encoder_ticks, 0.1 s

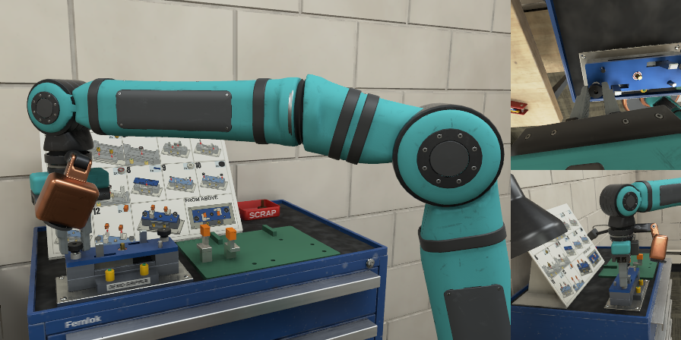R joints -39 8 81 0 90 -138, 591 430 75, 0 0 -100, -5 -100 0, 23. Camera -133 594 323, 79 -58 -18, -59 -81 1
1604,2143,2974,2048,3073,479,23

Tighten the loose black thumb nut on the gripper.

1604,2144,2973,2047,3073,826,0
